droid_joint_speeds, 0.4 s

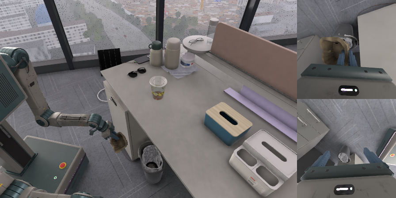R joints 43 5 75 17 -110 84, 722 -246 683, 14 20 -97, -97 -15 -17, 110. L joints 3 -8 100 -15 -72 -160, 570 220 489, 50 13 -86, -35 94 -5, 11. Torso joints 516. Camera 945 -404 1503, -17 70 -69, 97 23 -1

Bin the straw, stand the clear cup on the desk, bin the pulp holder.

[0.00, 0.00, 0.00, 0.00, 0.00, 0.00, 0.00, 0.12, -0.09, -0.38, -0.37, 0.22, -0.03, 1.00, 0.000]
